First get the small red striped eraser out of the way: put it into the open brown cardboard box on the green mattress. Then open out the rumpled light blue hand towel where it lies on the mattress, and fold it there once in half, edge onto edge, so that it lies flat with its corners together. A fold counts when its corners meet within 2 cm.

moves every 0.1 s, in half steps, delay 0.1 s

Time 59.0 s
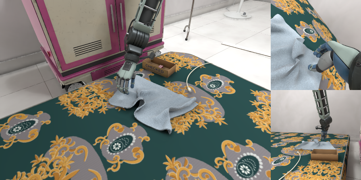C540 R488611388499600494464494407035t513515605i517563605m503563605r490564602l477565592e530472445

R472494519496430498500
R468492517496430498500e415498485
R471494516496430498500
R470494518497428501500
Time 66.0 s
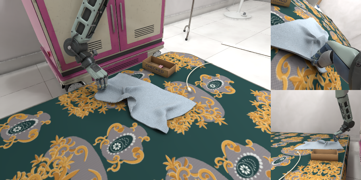C540 R456620405507600495579492440000t509531605i518539604m503544607r490538602l477539592e485491445

R472508510
R491502504
hold
hold
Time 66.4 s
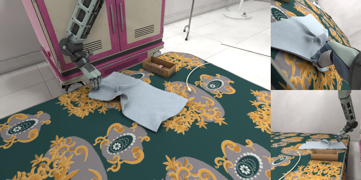C540 R451621407506600495578493438000t509531605i518539604m503544607r490538602l477539592e483492446

hold
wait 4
R502496505502512501500
R504494509502524501500
R508494511500530500500
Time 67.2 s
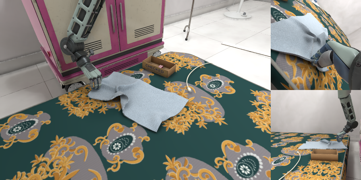C540 R451621408505600496572494431000t509531605i518539604m503544607r490538602l477539592e484490445

R508494511500530500500
R508494511502530501500
R506496510502530501500e520482492
R506502510502526501500
